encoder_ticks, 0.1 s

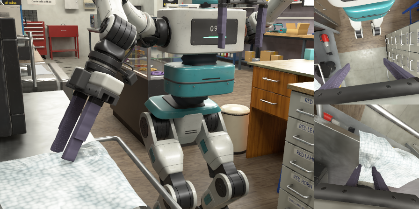R joints -58 140 18 56 -71 58 -103, 587 -620 838, 16 -49 -86, 95 31 0, 40. L joints 127 3 -90 80 126 -97 80, 369 -50 1014, 0 0 -100, 0 100 0, 128. Torso joints 213. Camera 1198 -683 1091, -89 38 -26, 39 92 1
1388,3647,2255,2687,1236,2712,879,40,3489,2083,1020,2962,3482,942,2953,128,213

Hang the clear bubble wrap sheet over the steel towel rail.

1389,3647,2252,2698,1232,2707,890,31,3489,2082,1019,2960,3482,941,2952,128,213
